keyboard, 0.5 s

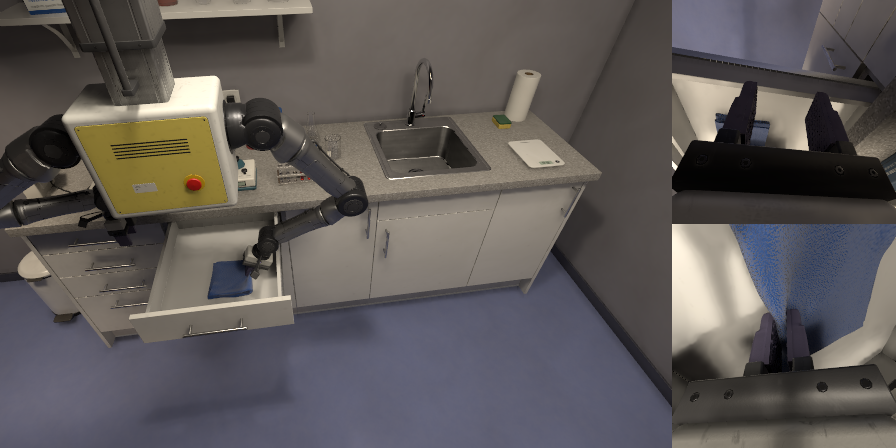R -317 1071 913, -49 87 -7, -86 -49 -13, 10. L -712 906 926, 0 100 0, -15 0 99, 50. Base. Camera 1864, 0 68 74, 100 0 0

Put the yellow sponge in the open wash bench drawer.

R> z45
